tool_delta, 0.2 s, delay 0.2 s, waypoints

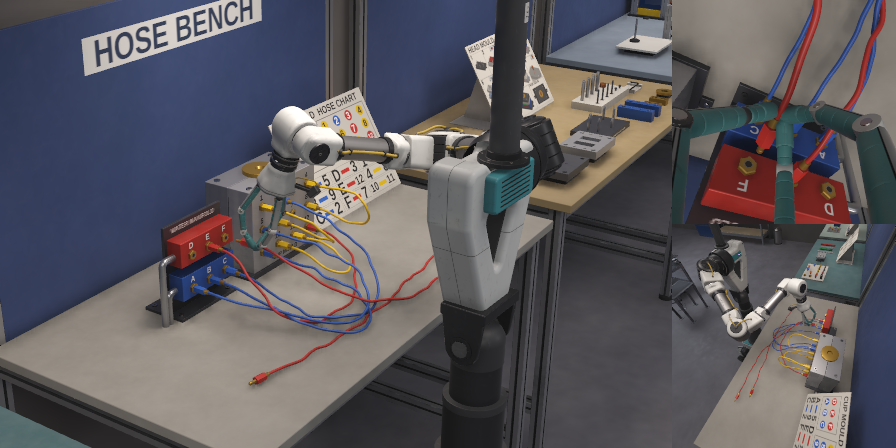R -173 1006 2168, -31 95 7, -57 -12 -81, 0, tips 0 -12 198, 2 1 198, -4 3 196. Base. Camera 1159, 0 40 92, 100 0 0

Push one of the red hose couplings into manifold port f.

R473504509502501506546t500529487i463478476m532481481 B500501500
